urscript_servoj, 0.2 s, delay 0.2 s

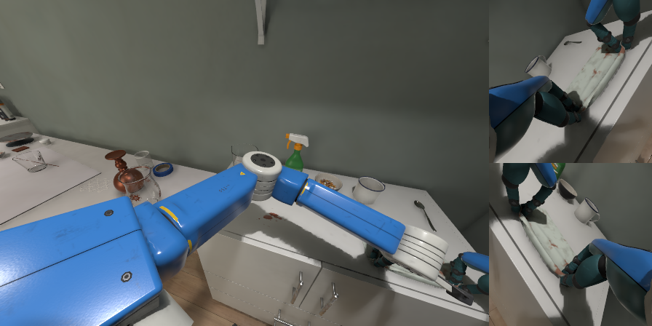R joints 23 65 -17 103 73 -63 -6, 568 -320 116, 0 0 -100, 85 53 0, 0, tips 15 36 126, 21 49 125, 4 50 125. L joints 83 15 -81 92 45 -83 93, 528 -150 116, 0 0 -100, -100 7 0, 0, tips 15 -35 126, 21 -50 126, 4 -50 125. Torso joints 553. Base. Head 33 35. Camera 126 47 611, 69 45 -57, 55 -84 0
servoj([0.3931, 1.1281, -0.3026, 1.7984, 1.2762, -1.1080, -0.1122]) # right
rq_move(255) # right
set_thumb([0.015, 0.036, 0.126]) # right
set_index([0.021, 0.049, 0.125]) # right
set_middle([0.004, 0.050, 0.125]) # right
servoj([1.4506, 0.2696, -1.4052, 1.6063, 0.7863, -1.4504, 1.6272]) # left
rq_move(255) # left
set_thumb([0.015, -0.035, 0.126]) # left
set_index([0.021, -0.050, 0.126]) # left
set_middle([0.004, -0.050, 0.125]) # left
set_torso([0.553])
set_base([0.000, 0.000, 0.0000])
set_head([0.5789, 0.6035])

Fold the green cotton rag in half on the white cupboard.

servoj([0.4908, 1.1298, -0.3045, 1.7708, 1.2850, -1.1767, -0.0595]) # right
set_thumb([0.017, 0.057, 0.119]) # right
set_index([0.019, 0.039, 0.121]) # right
set_middle([0.005, 0.046, 0.123]) # right
servoj([1.5064, 0.3202, -1.3671, 1.5880, 0.8614, -1.4202, 1.5320]) # left
set_thumb([0.016, -0.055, 0.120]) # left
set_index([0.020, -0.040, 0.122]) # left
set_middle([0.004, -0.046, 0.124]) # left
set_torso([0.552])
set_base([0.000, 0.000, 0.0004])
